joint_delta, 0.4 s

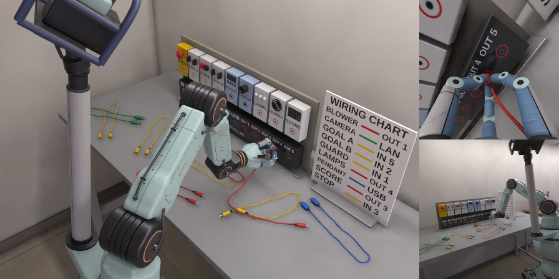R joints -28 44 109 28 -63 167, 614 235 76, 97 5 -23, -23 -1 -97, 6, tips 0 -11 143, 10 6 144, -10 6 143. Torso joints 230. Base. Camera -271 -687 1044, 45 67 -59, 83 -56 -1

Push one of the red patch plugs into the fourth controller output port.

R499499504500494502504t500518489i475485481m524486482 B500500500
